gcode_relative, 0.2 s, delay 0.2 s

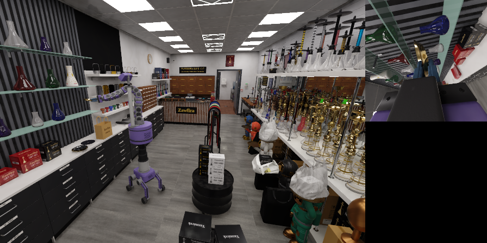R 336 495 696, 52 84 -14, -7 -12 -99, 15. Base. Camera -1969 1315 1003, 63 -73 -27, -76 -65 -1

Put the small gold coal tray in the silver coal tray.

G91 G1 X0.2 Y-0.6 Z0.2 A0.0 B0.0 C0.0 S0.1
M100 (base) -0.1 0.5 0.0
